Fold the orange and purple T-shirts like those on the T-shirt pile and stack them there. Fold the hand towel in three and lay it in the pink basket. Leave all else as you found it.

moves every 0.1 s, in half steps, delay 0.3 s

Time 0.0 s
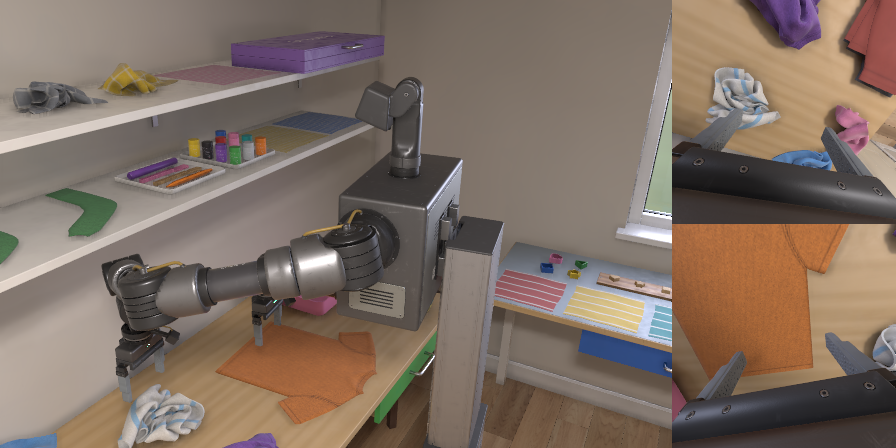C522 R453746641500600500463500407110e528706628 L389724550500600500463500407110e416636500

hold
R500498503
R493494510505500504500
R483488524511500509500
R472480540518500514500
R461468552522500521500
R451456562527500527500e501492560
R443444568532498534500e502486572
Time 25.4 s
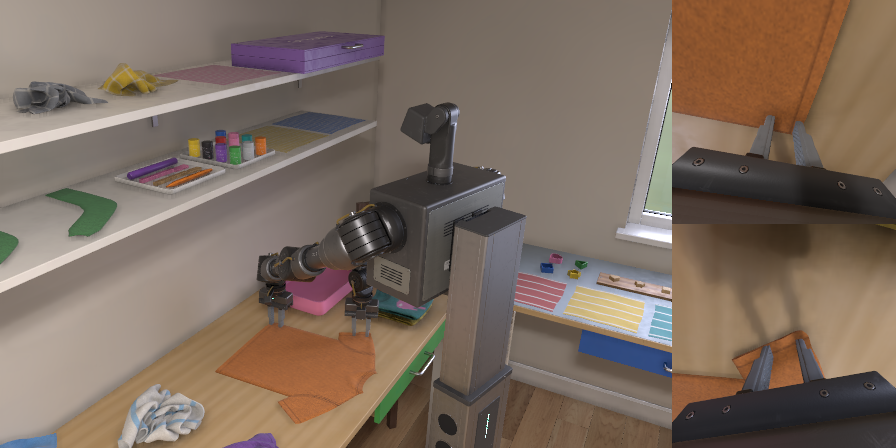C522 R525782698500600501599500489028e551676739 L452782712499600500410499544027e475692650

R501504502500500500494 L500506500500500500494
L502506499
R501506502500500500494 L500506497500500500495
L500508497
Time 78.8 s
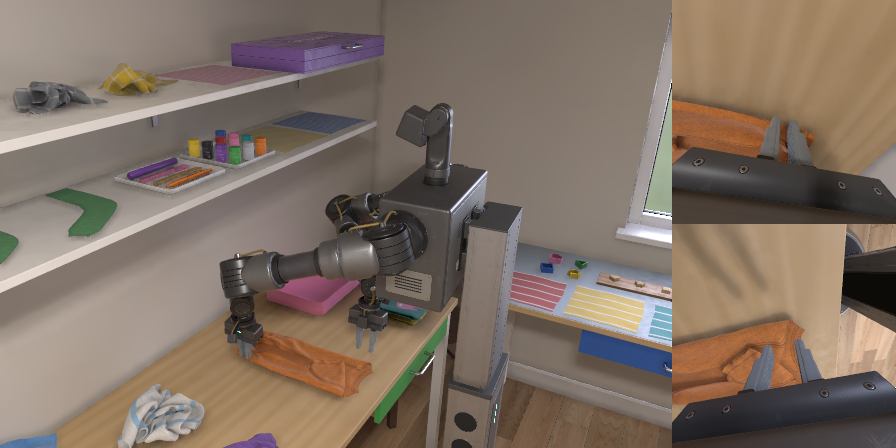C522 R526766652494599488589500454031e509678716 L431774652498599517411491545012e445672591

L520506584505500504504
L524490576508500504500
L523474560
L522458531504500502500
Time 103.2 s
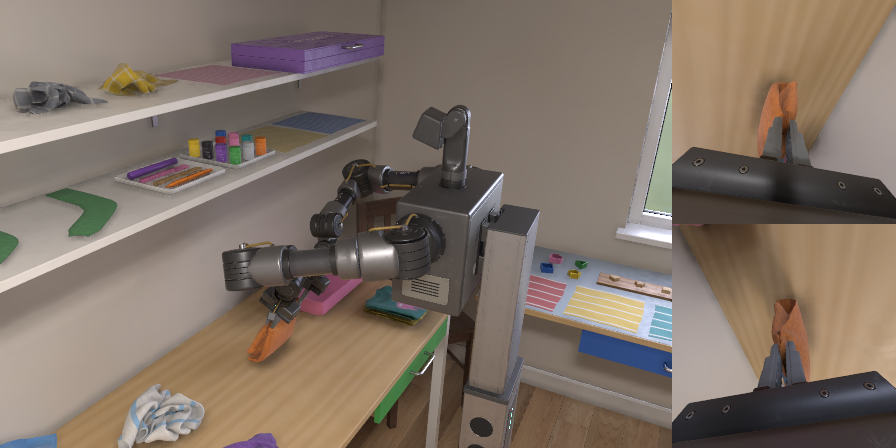C522 R469738681450586506578548460007e521650731 L453739649466586537422452540008e448655572

R494440502507500510500 L493440505505500511500
R494454502505502507500 L497456502503500508500
R497474502 L498476501
R498490501501500502500
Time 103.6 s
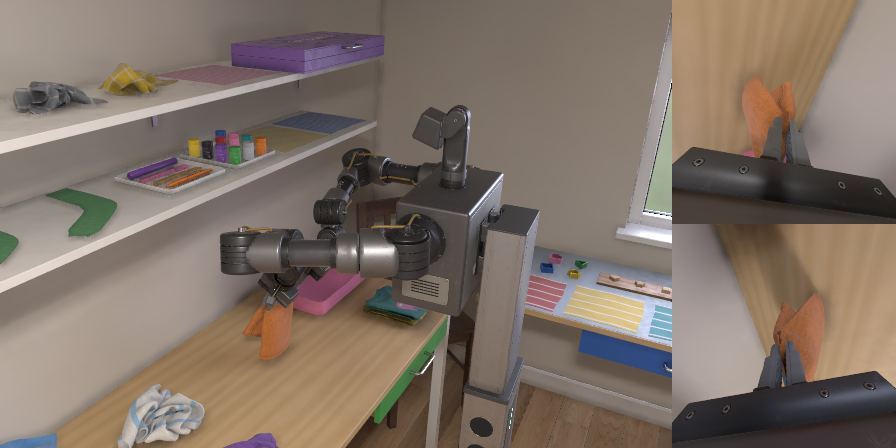C522 R468725682443582509574556462007e520641730 L451725650459582541426444538008e447645573

R500500500 L501500502501500502500
hold
hold
R500500500501500502500
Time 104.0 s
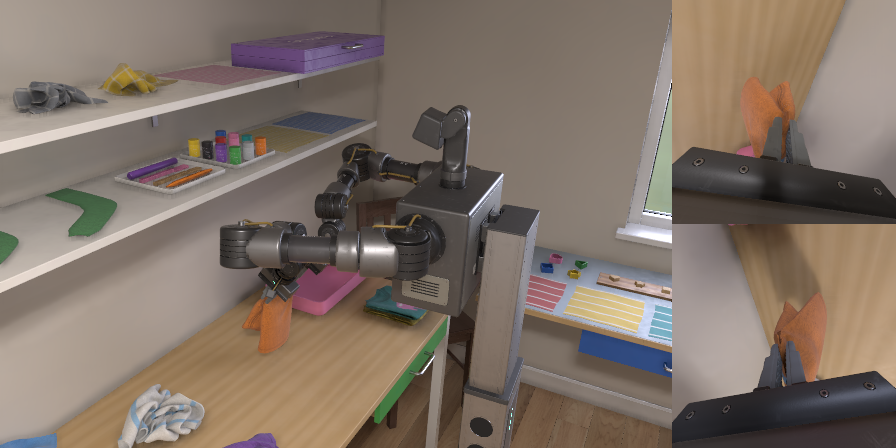C522 R467721682442581510573557463007e520638729 L450722650458581542427443538008e447643574

hold
hold
hold
hold
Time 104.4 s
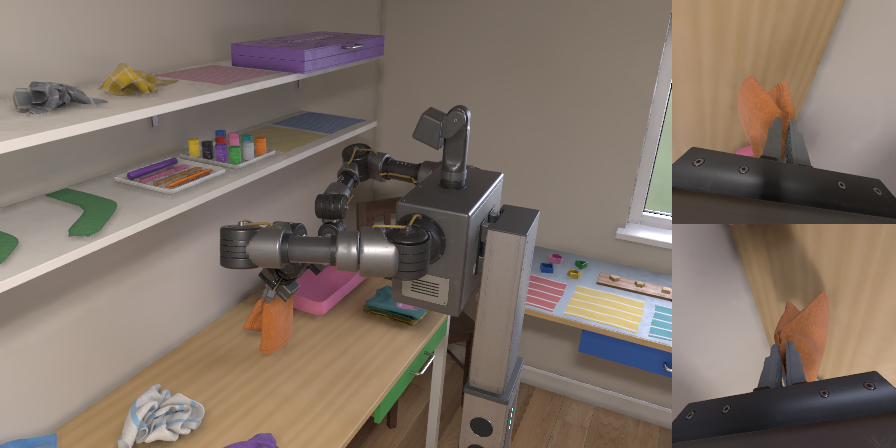C522 R467721682442581511573558463007e520639729 L451722650458580542427442538008e447643574

hold
hold
hold
hold
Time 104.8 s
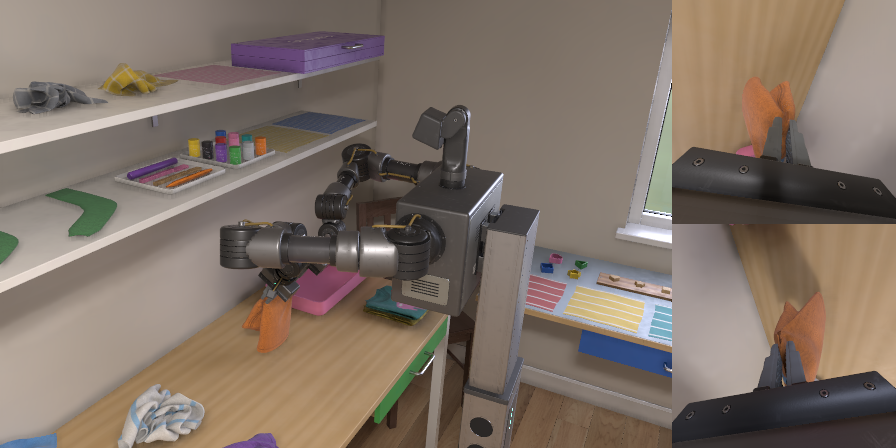C522 R467721682442581511573558463007e520639729 L451722650458580542427442538008e447643574

hold
L500498500
hold
hold
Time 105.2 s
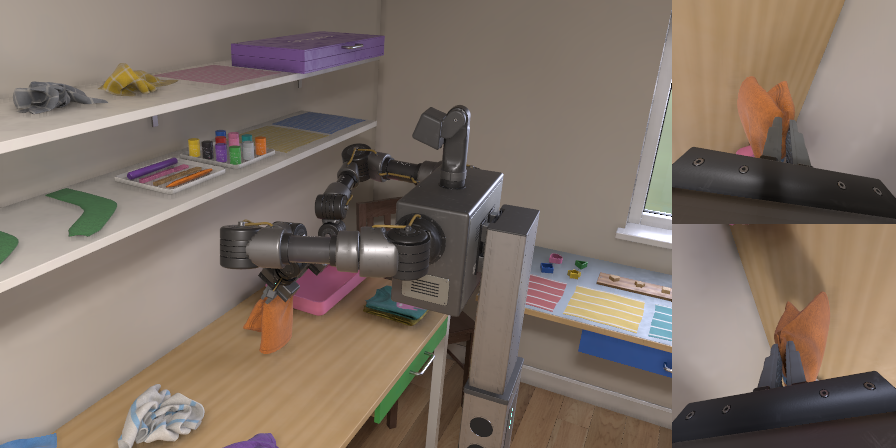C522 R467721682442581511573558463007e520639729 L451722650458580542427442538008e447643574

hold
hold
hold
hold
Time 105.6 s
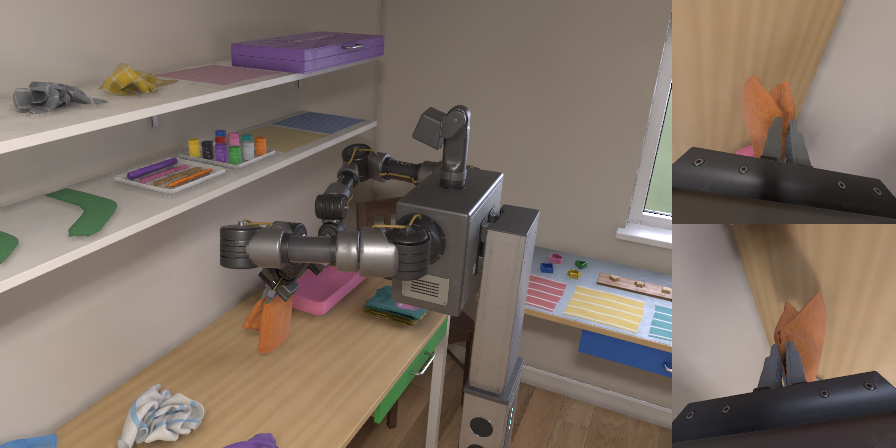C522 R467721682442581511573558463007e520639729 L451722650458580542427442538008e447643574

hold
hold
hold
hold
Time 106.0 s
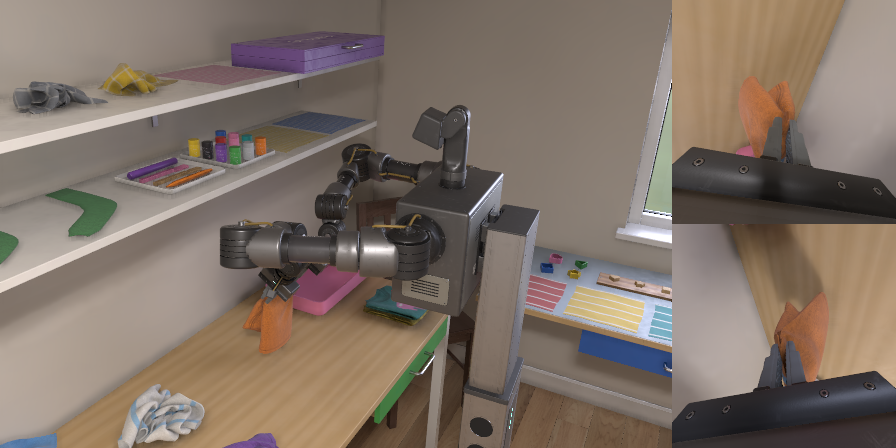C522 R467721682442581511573558463007e520639729 L451722650458580542427442538008e447643574

hold
hold
hold
hold
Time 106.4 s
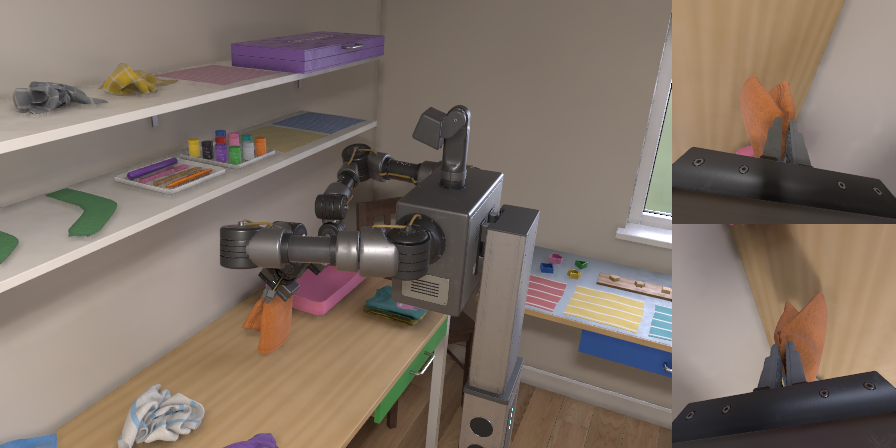C522 R467721682442581511573558463007e520639729 L451722650458580542427442538008e447643574

hold
hold
hold
hold
hold
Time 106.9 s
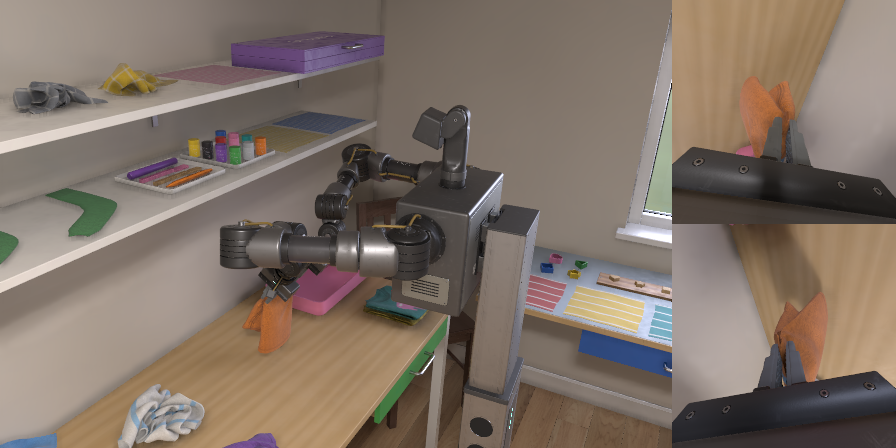C522 R467721682442581511573558463007e520639729 L451722650458580542427442538008e447643574

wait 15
B492500500
B477500500
B462500500
B452500500
B449500500
R513492494 B453500500
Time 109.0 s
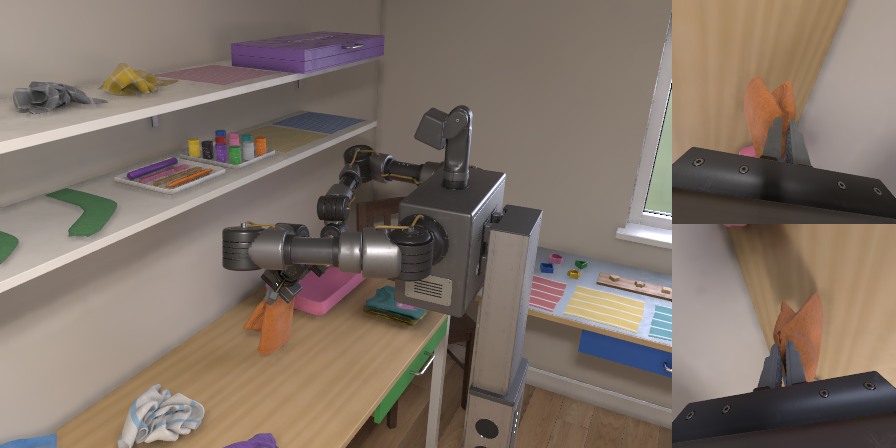C522 R473723679443581510573557462007e528639725 L456723648459581541427443538008e455643570

B464500500
B480500500
hold
hold
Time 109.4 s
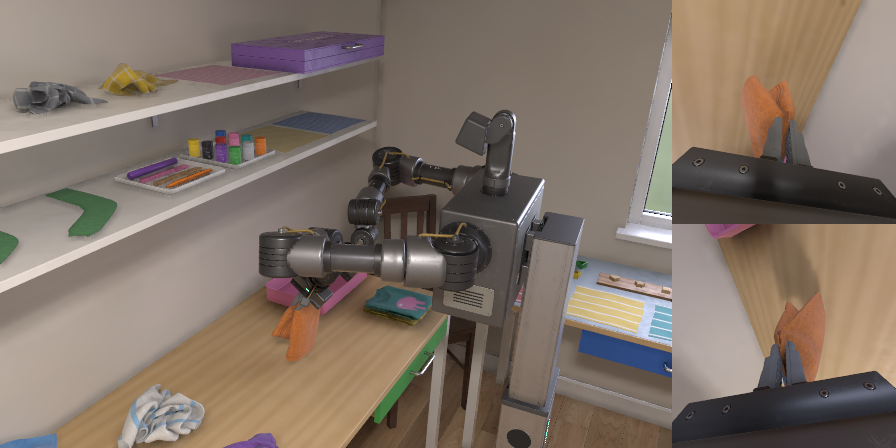C522 R494720668441580511572559463007e545638716 L478720637457580542428442537008e472643561

hold
hold
hold
hold
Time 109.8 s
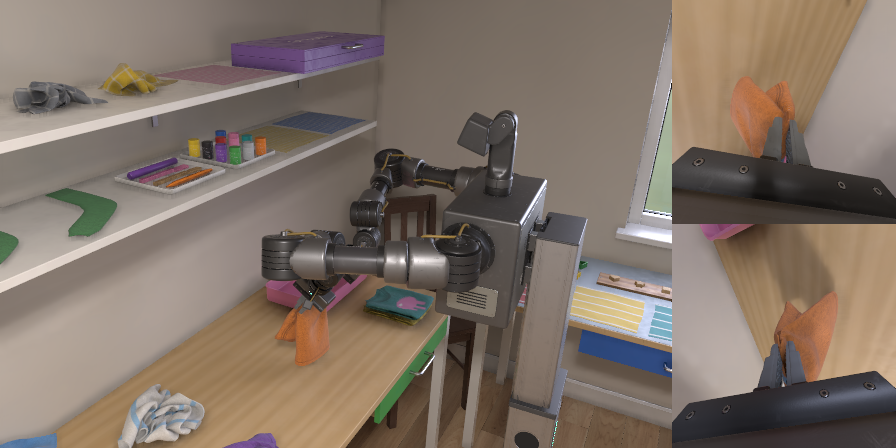C522 R493722669442581511573557463007e546639716 L476722638458581542427443538008e473643560

hold
hold
hold
hold
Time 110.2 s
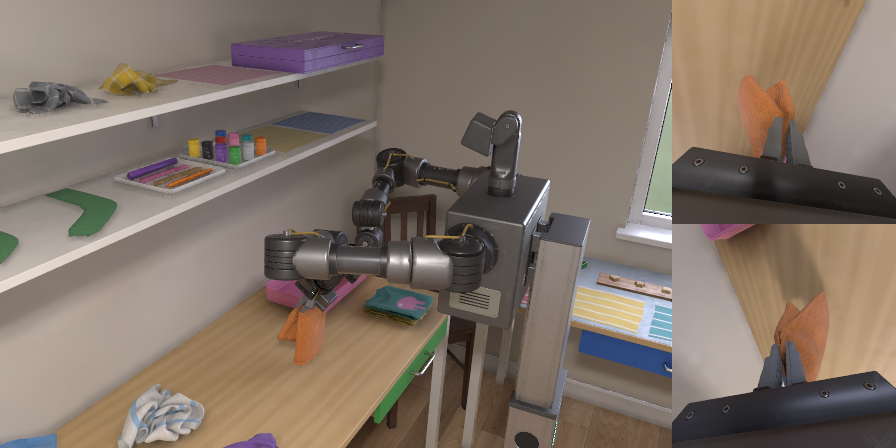C522 R494721669442581511573558463007e546638716 L477722637458580542427442538008e473643560

hold
R500490500e500490500 L500490500e500490500
R498476501e500476500 L498476501e500476500
R500460500e500460500 L500460500e500460500
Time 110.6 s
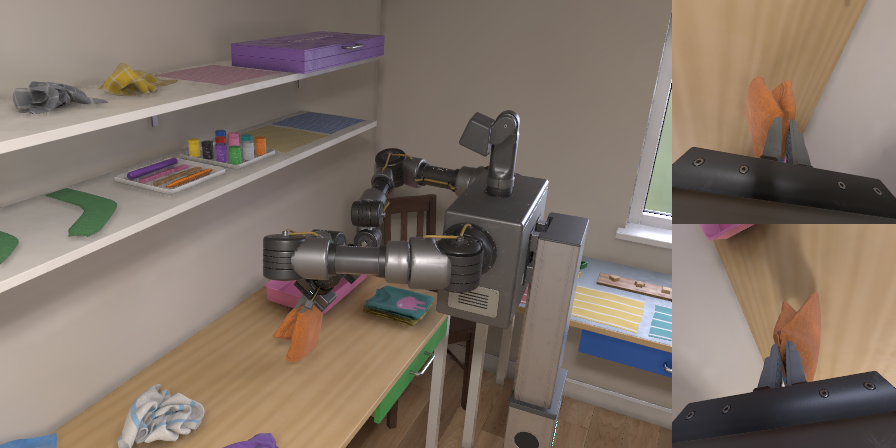C522 R494721669442581511573558463007e546638716 L477721637458580542427442538008e473643560

R502454499e500454500 L502452499e500454500
R502454499e500456500 L502454499e500456500
R502466499e500468500 L502468499e500468500
L500488500
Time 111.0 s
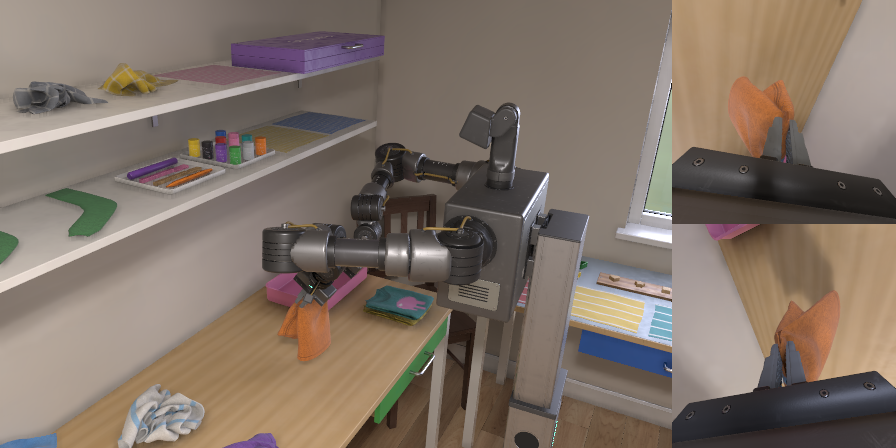C522 R494714669442581511573558463007e546631716 L477715637458580542427442538008e473636560

hold
hold
hold
L502496499
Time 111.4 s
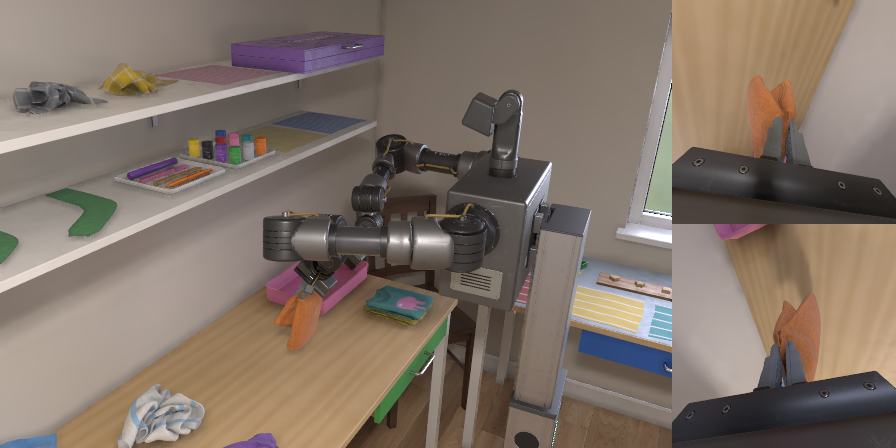C522 R494710669442581511573558463007e546628716 L477711637458580542427442538008e473632560

hold
B500500498
B500500490
B500500477
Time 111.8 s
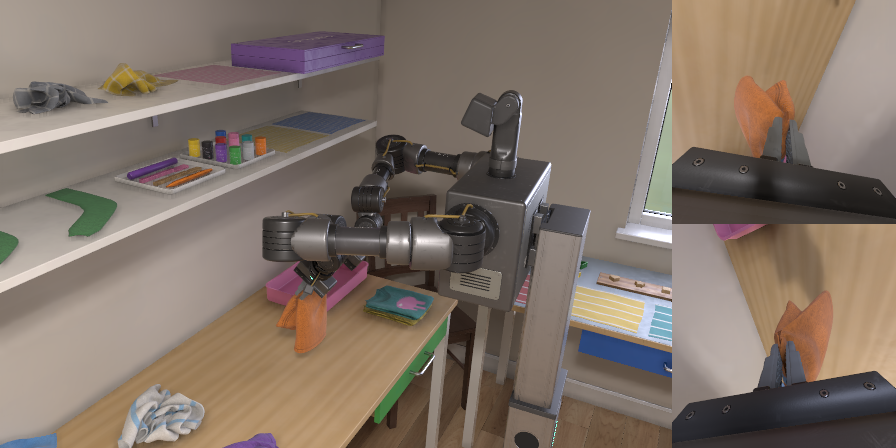C522 R494710669442581511573558463007e546627716 L477710637458580542427442538008e473632560

R502500503 L502500503 B500500465
B500500453
R505500507 L503498505 B500500443
L502498503 B500500435
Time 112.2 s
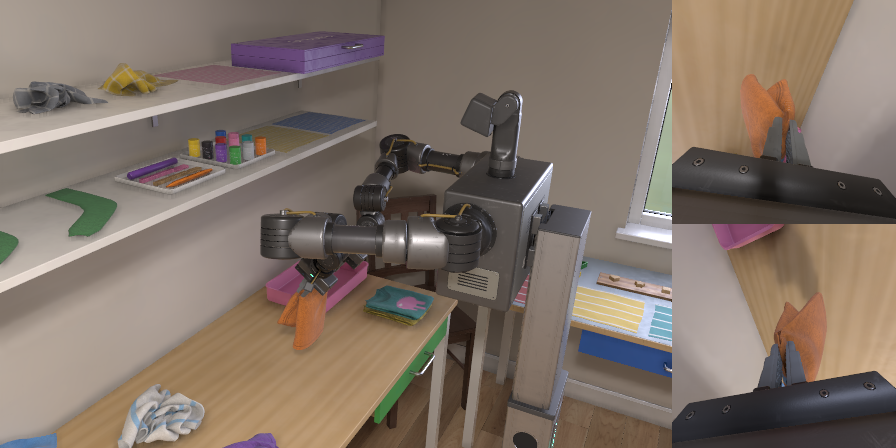C522 R498710675443581514571558459007e553627719 L479711645460580544430442542008e471632568

B500500429
B500500423
L501500502 B500500422
R503498500 B500500422
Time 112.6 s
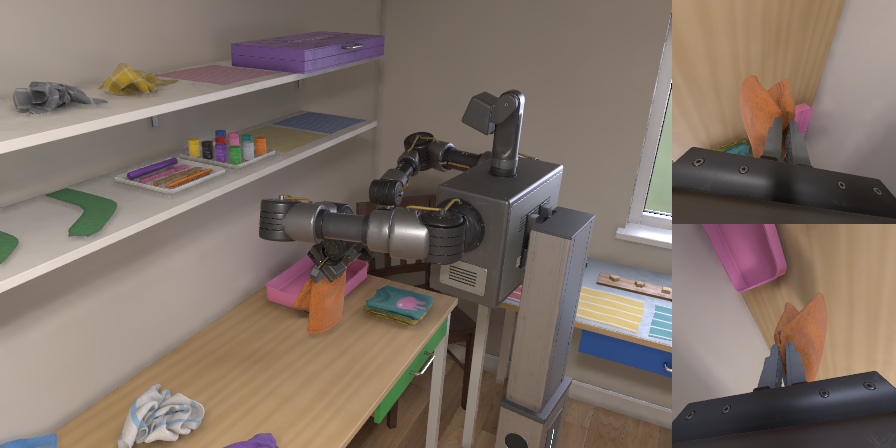C522 R515710696446581524562558447007e577628729 L490710669469580551439442554008e468632595

R503498500500502500500 L503498500 B500500424
B500500426
L500498497 B500500434
B500500441
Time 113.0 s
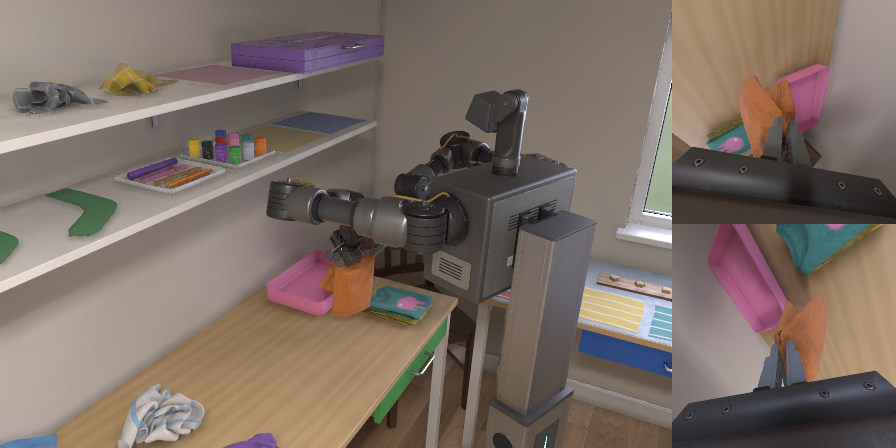C522 R540710715453581536548558434007e608627733 L510711695482580557453442567008e472632629

B500500451
R496500498 L498500497 B500500461
B500500474
L496500498 B500500487
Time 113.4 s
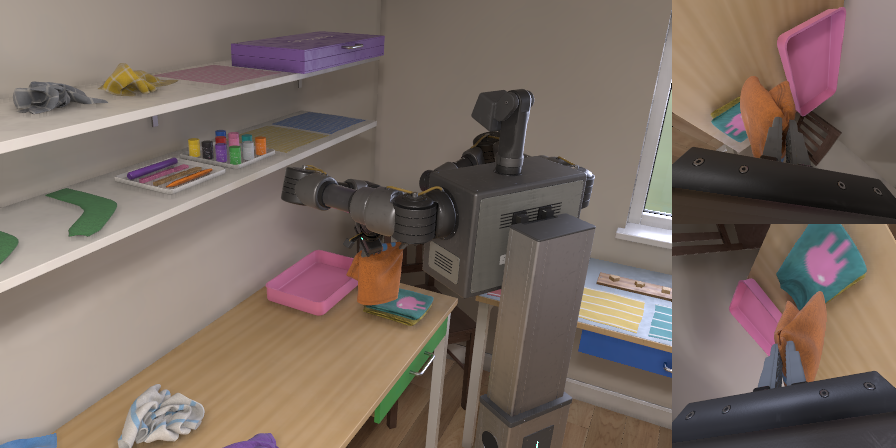C522 R562710726461581544535558426007e631627732 L529710712492580559465442574008e479632653

R496498498 L495500496
hold
hold
hold
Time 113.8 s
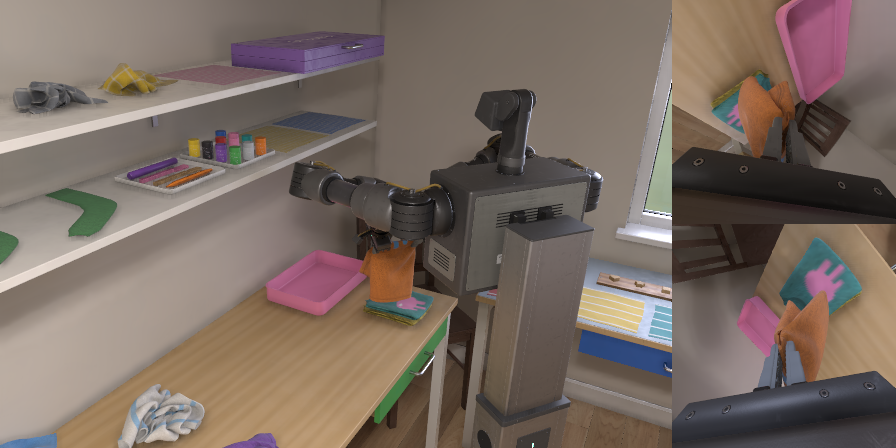C522 R568710729463581546531558424007e638627731 L535710716495580559469442575008e482632659

hold
hold
hold
hold
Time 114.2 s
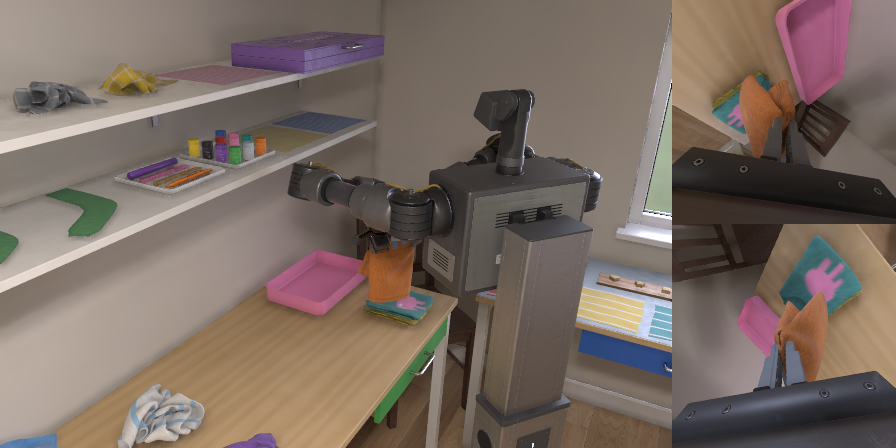C522 R567710729463581546531558425007e637627731 L534711715495580559469442575008e482632659

hold
hold
hold
hold
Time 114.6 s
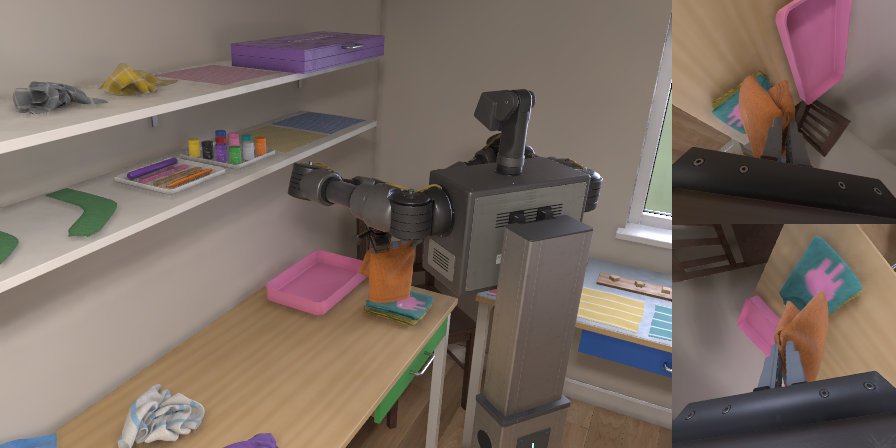C522 R567710728463581546532558425007e637627731 L534711715495580559469442575008e482632659

hold
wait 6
R495500511500496500500 L496500505500496500500
R490502524500490500500 L494502512500490500500
R483504539498484501500 L492502520500482500500
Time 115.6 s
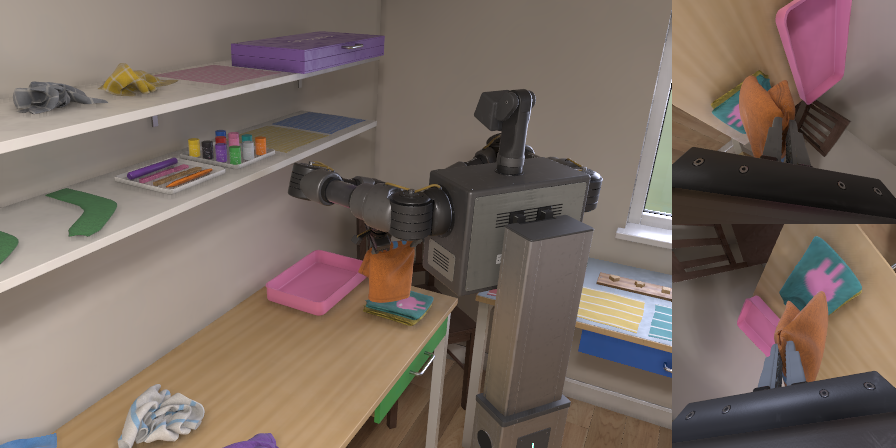C522 R567710729463581546531558425007e637627731 L534711715495580559469442575008e482632659

R482504550498478501500 L493502525498478501500
R479502557500476503500 L495500528498476501500
R478502555501476502500 L494500526501476502500
R475502552501476502500 L493502527501476502500e543482533
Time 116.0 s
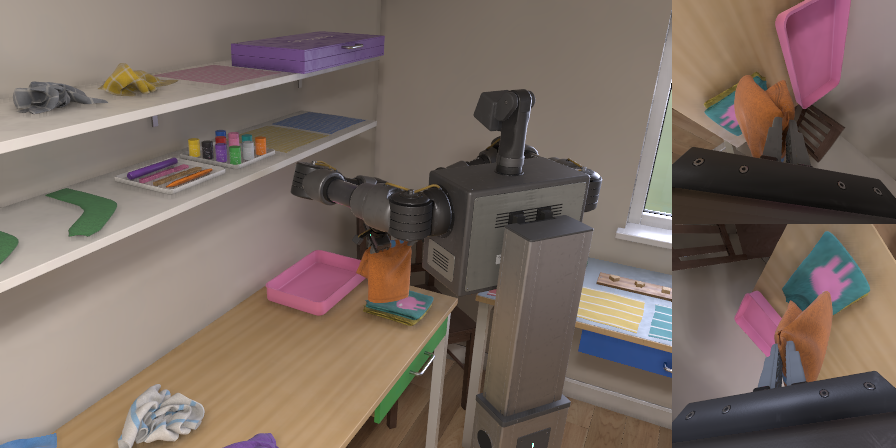C522 R564711735459581541540557428007e644630732 L532711719489581558460443572008e486632663

R474502550501476502500 L491504526500476500500e545474532
R473502551498476501500 L491500529500476500500e544476530
R472504550498476501500 L494500529500476500500e544482528
R470502551501474502500 L494500529500476500500e547480528
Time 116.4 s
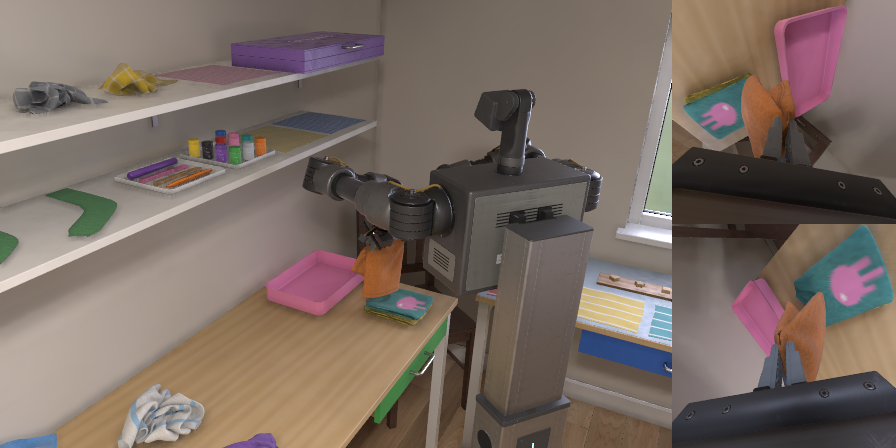C522 R559711746452581534551557436007e650632733 L531712724478581555449442564008e494629669

R468502552501474502500 L493502527500476500500e545488525
R470500551500476500500 L494500529500476500500e546490524
R472500550500476500500 L495502528500476500500e551488523
R472500550501476502500 L496502530500476500500e552490522
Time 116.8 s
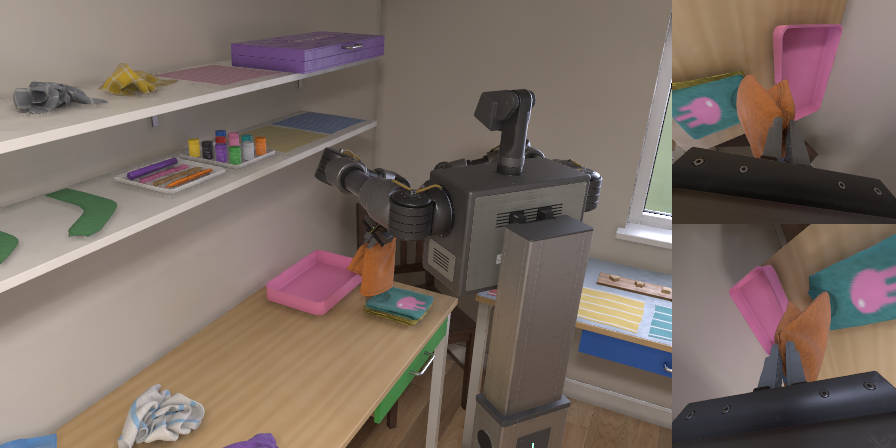C522 R553712757446581525561557446007e648633733 L530712731470581551439443554008e503625674

R475502547501476502500 L496502530500476500500e546506519
R478500538501480502500 L497500527501480502500e539512517
R483498527500486500500 L498500518500484500500
R490500514502492499500
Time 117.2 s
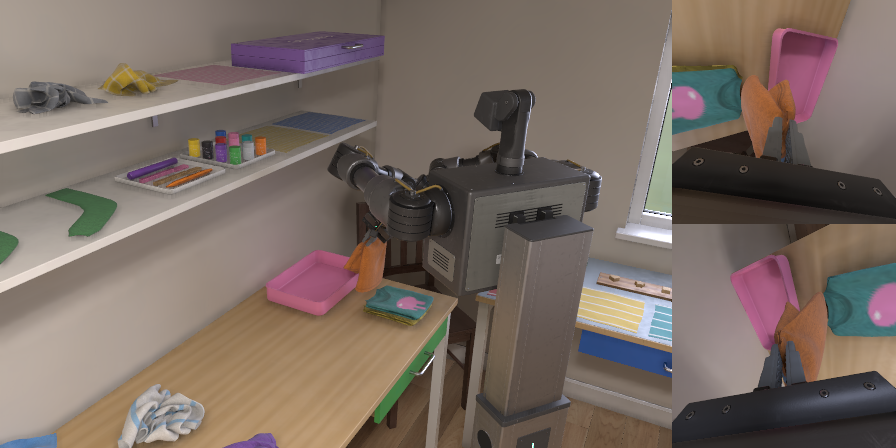C522 R547713767443581515569557456007e640634731 L529712737461581544430443544008e513624678

L500498500
hold
hold
R500498500
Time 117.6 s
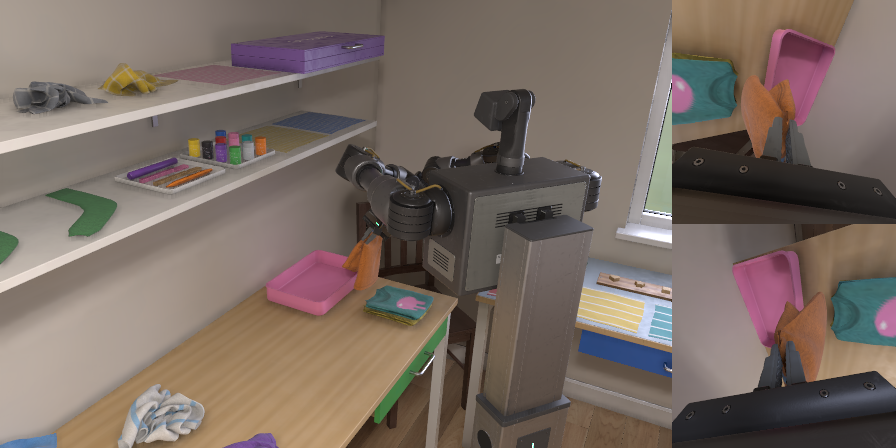C522 R545713771442581511572557462007e635635730 L528713739458581541428443539008e516625679

hold
hold
hold
hold
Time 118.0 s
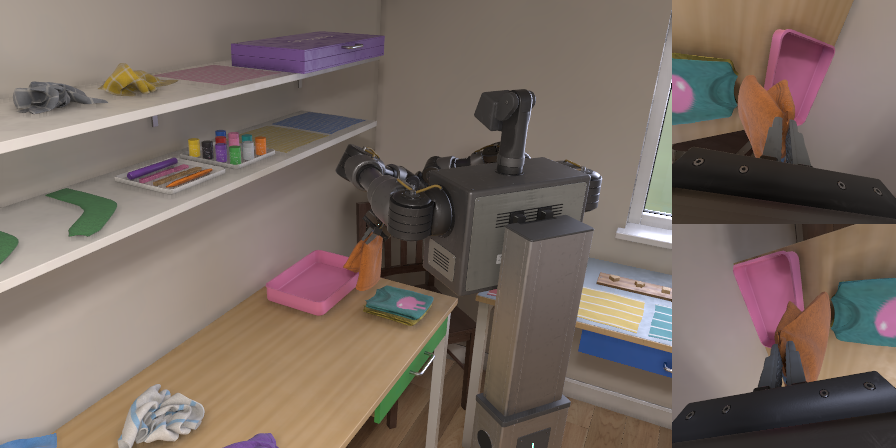C522 R545713771442581511572557462007e635635730 L529713739458581542428443539008e516625679

hold
hold
hold
hold
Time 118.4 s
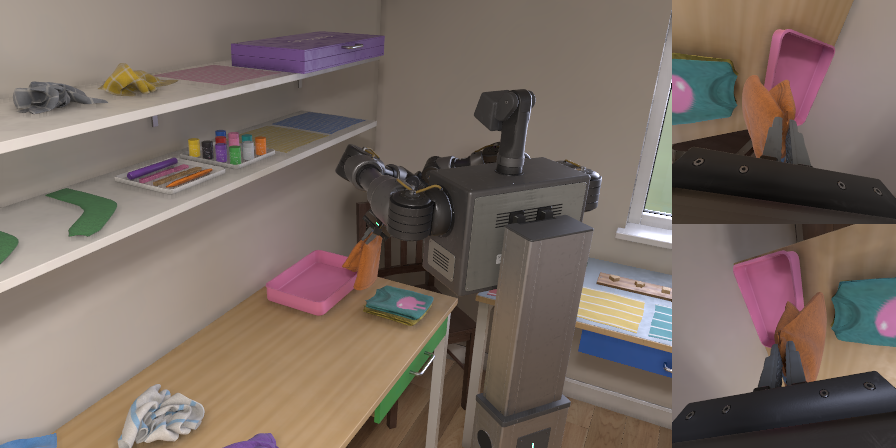C522 R545713771442581511572557462007e635635730 L529712739458581542428443539008e516625679

hold
hold
hold
hold
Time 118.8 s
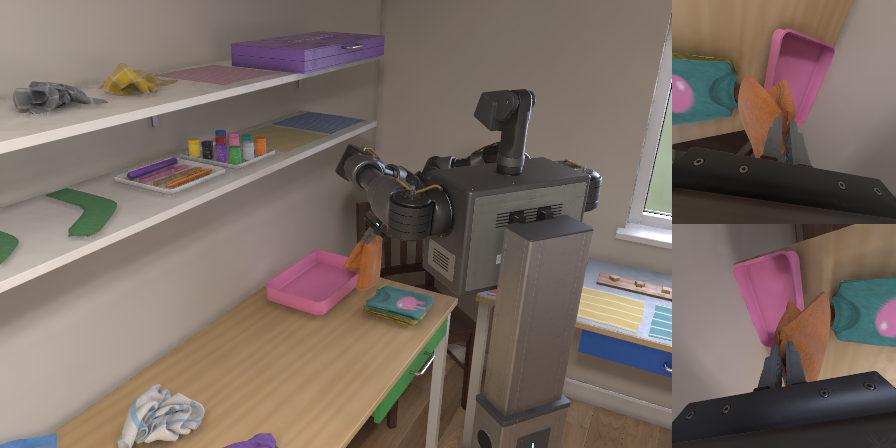C522 R545713771442581511572557462007e635635730 L529713739458581542428443539008e516625679

hold
hold
hold
hold
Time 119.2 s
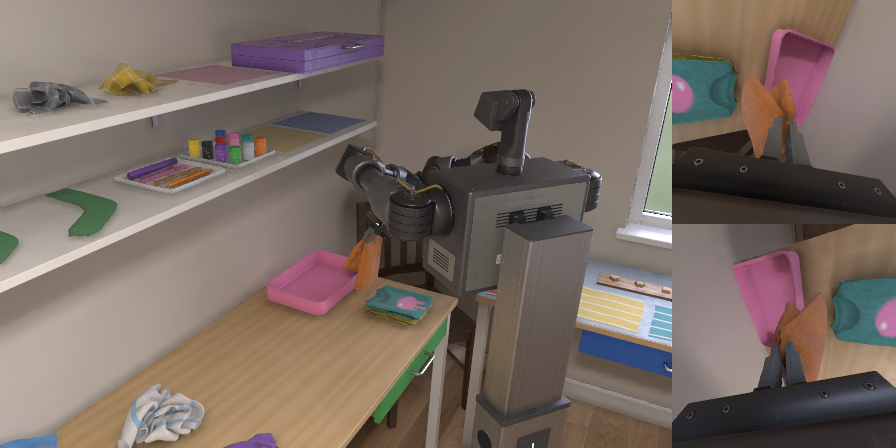C522 R545713771442581511572557462007e635635730 L529713739458581542428443539008e516625679

R502502499 L500500500
R503512498 L502510499
R507524495 L506524498
R511538495 L512540496
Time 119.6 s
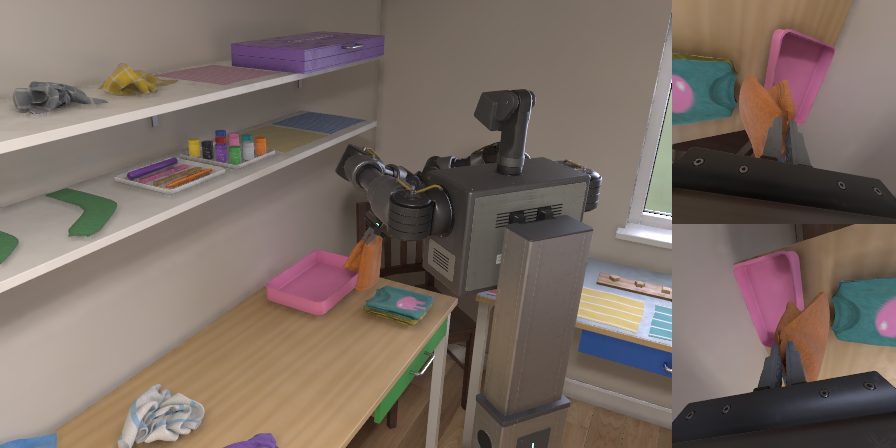C522 R545713771442581511572557462007e635635730 L529713739458581542428443539008e516625679

R517546493 L519548492
R525550487 L525548487501498502500
R533546484 L530544484
R538544481 L534540483
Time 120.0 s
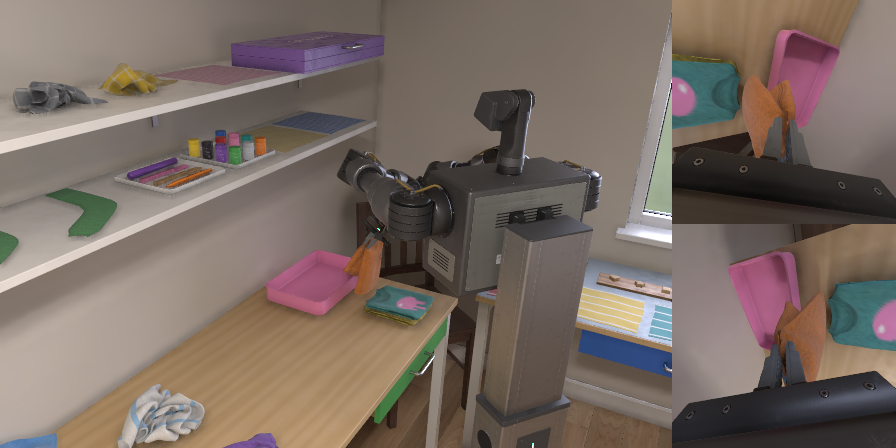C522 R547720770442581511572557462007e637639730 L531720738458581542428443539008e518631680

R540538481 L536538482
R538538481e535514504 L536536482e529526506
R536538482 L535538480e530524504
R535536480 L537536479
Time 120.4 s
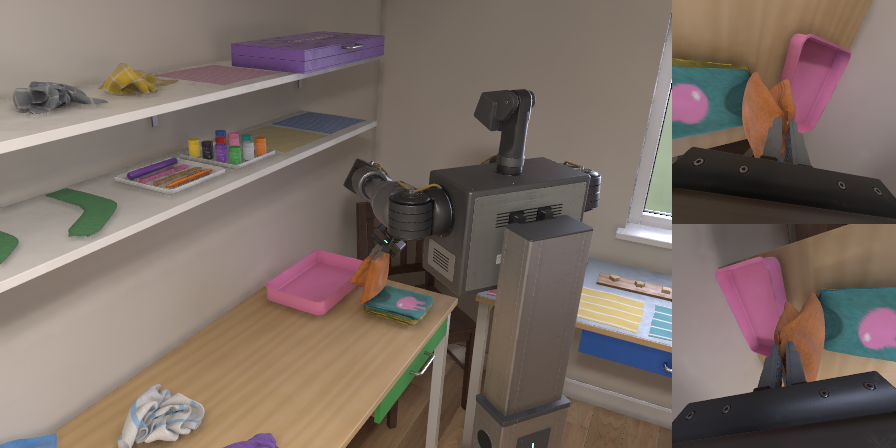C522 R554729766442581511572558462007e644644731 L537728735458580542428442538008e524638681

R537538479 L540538477
R539536479499498498500 L541538478500500497500
R538538478498498497500 L542540480499500496500
R537538479497500495500 L540540481498500494500
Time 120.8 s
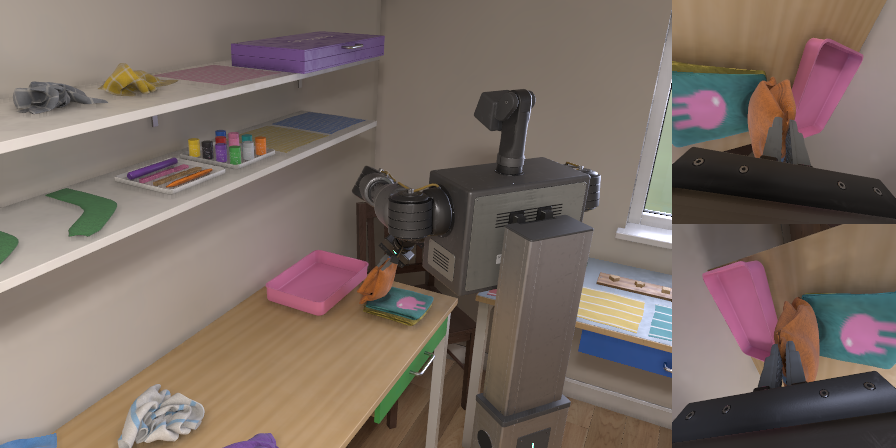C522 R561737762442581511572557462007e651648732 L545736731458580542428442538008e531644681

R533540481498500494500 L540540481497500495500
R530534486 L533534484497500495500
R524526488498498497500 L525524487
R515514494 L511514492
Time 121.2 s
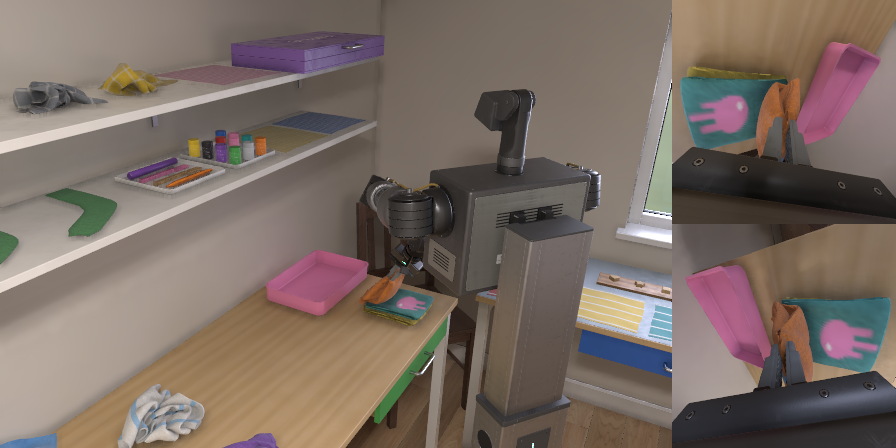C522 R569744758444583510574555461007e656651731 L553745727460582540426445539008e536651681

hold
hold
R499500498502500499500
hold
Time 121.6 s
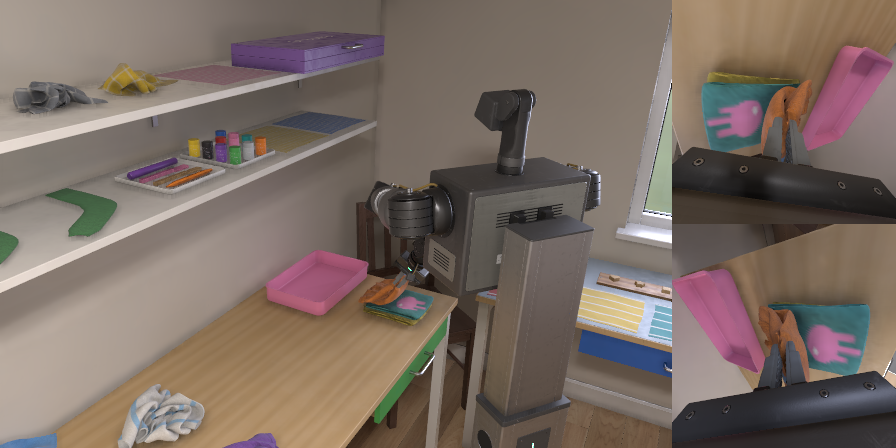C522 R573748757445583509575553461007e658653731 L556748725461583540425446540008e538653680

hold
hold
hold
R505506497499500498500 L505506497499500496500
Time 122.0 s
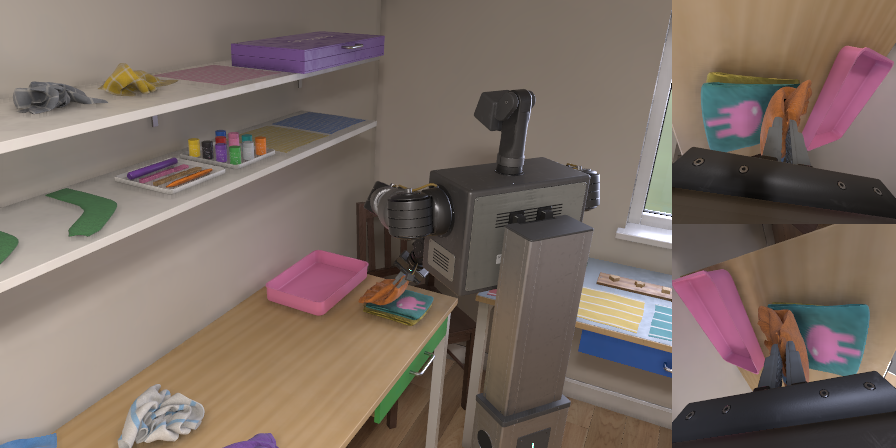C522 R573748757446583509575553461007e658653731 L556748725461583540425446540008e538653680

R511516492498500497500 L511514492498500494500
R521526488497500492500 L521526488498500494500
R527530486497500492500 L527534486497498492500
R528532485496500491500 L530538484496498491500
R530534484495500489500 L530538484495500489500e499534488
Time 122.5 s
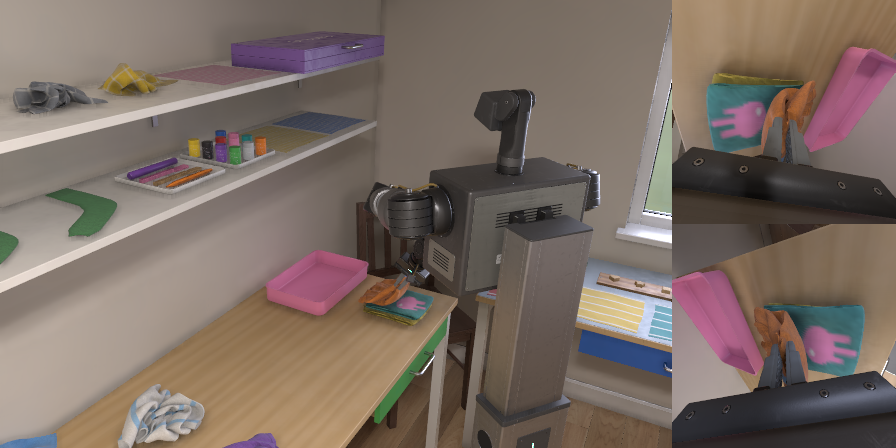C522 R575751755448585508576551460007e658654731 L559751724464585539424449540007e538655680

R528534485494498487500 L528538485494500487500
R531536485492498486500 L525538487492500486500
R530540484491500484500e479506495 L527538486491500484500
R531542485492500481500 L528540485492500481500
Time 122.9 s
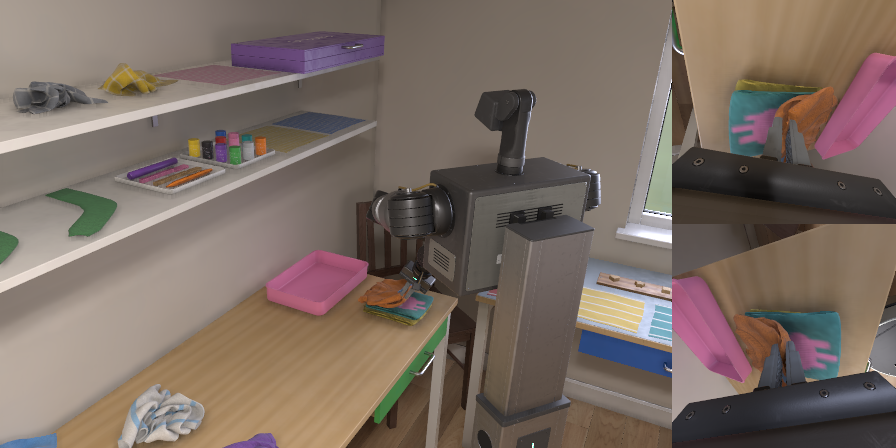C522 R581758752454589505580544458007e658657730 L565759721470589535420456542007e539662677

R524536485492500481500 L524534485492500481500
R516526488492500486500 L516526488494500485500
R507512493496500491500 L509514496496500491500
R503504498
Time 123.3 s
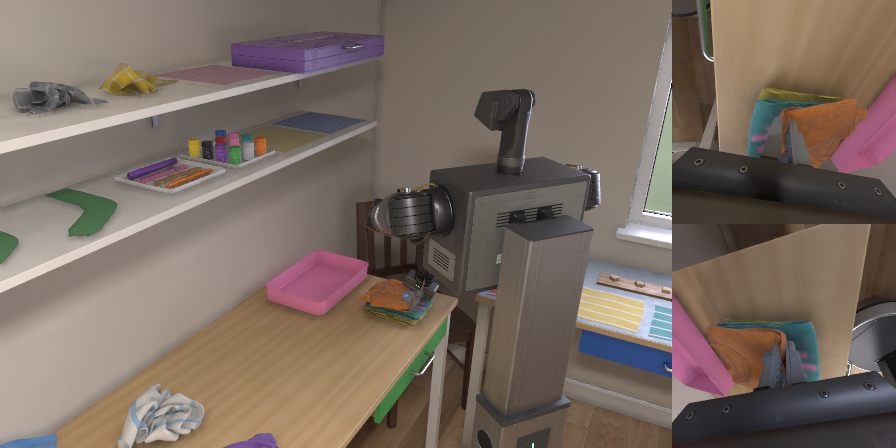C522 R587766749465594499584532456007e653659729 L570766718480593530416468544007e538666676

hold
hold
hold
hold
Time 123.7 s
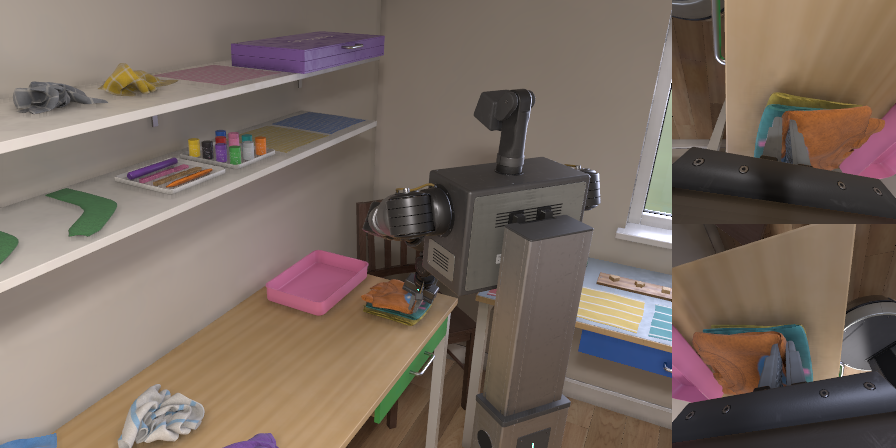C522 R587768749468595498585528455007e651659728 L571768718484595528415472545007e537667675

R503504500495500493500 L500504497497500492500
R509506499493500490530 L505506494495500489530
R515502494494500487500 L514504488494500487500
R525498487494500487533 L526500484494500487533
R533486481495500489500 L536488482494500487500
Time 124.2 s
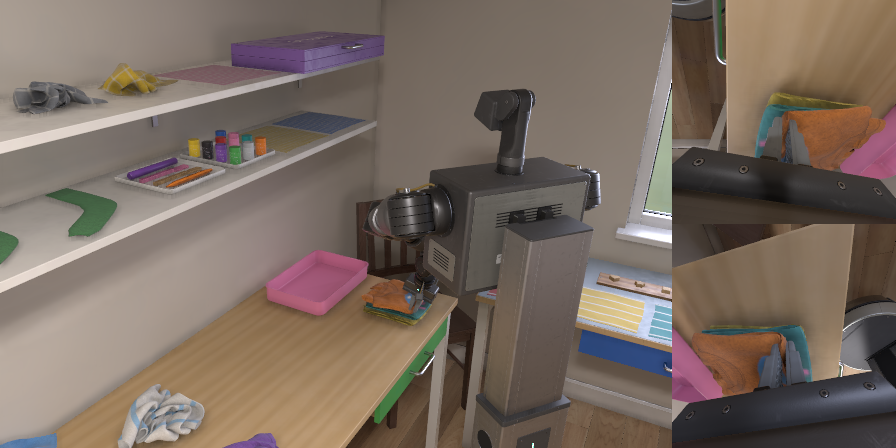C522 R588768749470595496586525455007e649660728 L571769717486595527414475545008e535667675

R541478478496500491500 L540476481493500490500
R537464479 L536462482
R527452483 L524454485
R510442493 L507446493e489466513
